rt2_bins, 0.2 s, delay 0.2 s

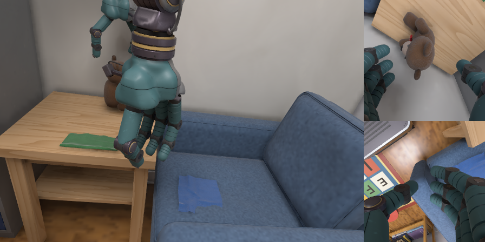R 503 239 790, 1 0 -100, 49 87 1, 26, tips 0 -29 232, 37 26 235, 0 26 234, -37 26 235. L 328 804 884, -10 11 -99, -80 -60 1, 149, tips 0 90 232, 37 -88 234, 0 -87 235, -37 -88 235. Camera 517 -210 1128, 12 87 -47, 99 -5 15

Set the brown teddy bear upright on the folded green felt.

0 128 128 128 128 128 128 222 128 128 128 128 128 128 128 128 128 128 128 128 128 129 128 128 128 128 66 128 128 128 128 128 128 128 128 128 128 128 128
